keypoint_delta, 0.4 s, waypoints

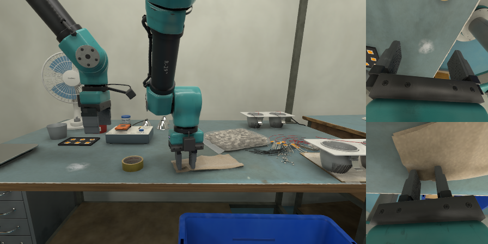R 9 255 529, 0 100 0, 97 0 22, 30. L -255 145 560, 0 100 0, 5 0 -100, 90. Camera 277, 0 23 97, 100 -1 0

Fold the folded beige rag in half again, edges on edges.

R500505500
